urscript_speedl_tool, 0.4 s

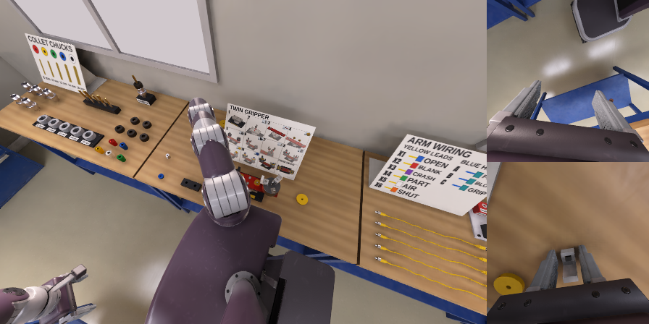R -220 849 662, 0 100 0, -91 0 -42, 38. L -495 685 -88, 0 100 0, 60 0 -80, 89. Base. Head -69 61. Camera 867, 0 87 49, 100 0 0

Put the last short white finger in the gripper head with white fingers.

speedl(in_tool([0.001, 0.000, 0.007, 0.00, 0.00, 0.00]), a=5) # right
rq_move(153) # right
speedl(in_tool([0.000, 0.000, 0.000, 0.00, 0.00, 0.00]), a=5) # left
rq_move(13) # left
set_base([0.000, 0.000, 0.000])
set_head([0.00, 0.00])
